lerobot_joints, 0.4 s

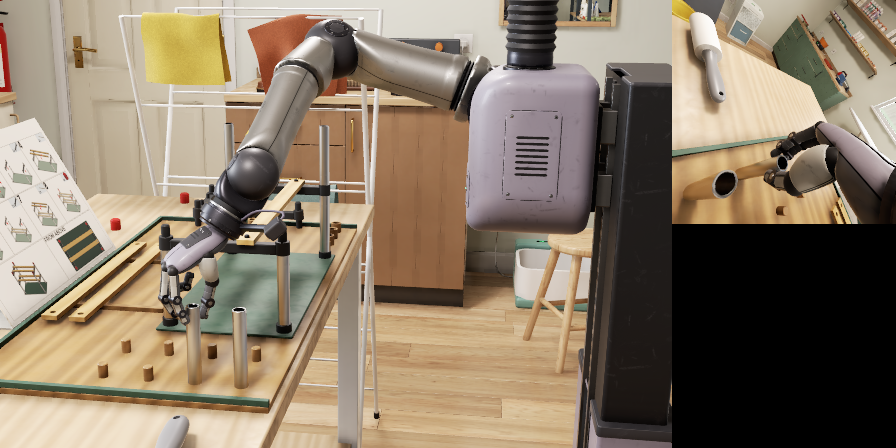R joints 109 3 58 95 -113 -40 75, 480 165 110, 0 0 -100, 82 57 0, 14, tips 12 23 105, 21 50 106, 6 49 106, -8 34 55. Torso joints 838. Base. Camera 114 1261 556, 15 -95 -27, -99 -15 0
{"j1.pos": 109.3, "j2.pos": 2.7, "j3.pos": 57.8, "j4.pos": 94.7, "j5.pos": -113.2, "j6.pos": -40.1, "j7.pos": 75.2, "grip.pos": 17, "thumb_x.pos": 12.0, "thumb_y.pos": 23.2, "thumb_z.pos": 104.7, "index_x.pos": 20.5, "index_y.pos": 49.6, "index_z.pos": 106.0, "middle_x.pos": 5.6, "middle_y.pos": 49.3, "middle_z.pos": 106.1, "ring_x.pos": -8.3, "ring_y.pos": 34.0, "ring_z.pos": 55.4, "t1.pos": 838.0, "forward.pos": 0.0, "left.pos": 0.0, "turn_left.pos": 0.0}

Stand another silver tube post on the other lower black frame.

{"j1.pos": 115.7, "j2.pos": 6.9, "j3.pos": 61.9, "j4.pos": 96.7, "j5.pos": -102.7, "j6.pos": -42.7, "j7.pos": 66.3, "grip.pos": 0, "thumb_x.pos": 13.1, "thumb_y.pos": 35.4, "thumb_z.pos": 102.6, "index_x.pos": 19.5, "index_y.pos": 43.6, "index_z.pos": 104.0, "middle_x.pos": 4.6, "middle_y.pos": 46.1, "middle_z.pos": 103.8, "ring_x.pos": -8.3, "ring_y.pos": 34.0, "ring_z.pos": 52.0, "t1.pos": 837.7, "forward.pos": 0.1, "left.pos": -0.1, "turn_left.pos": 0.0}
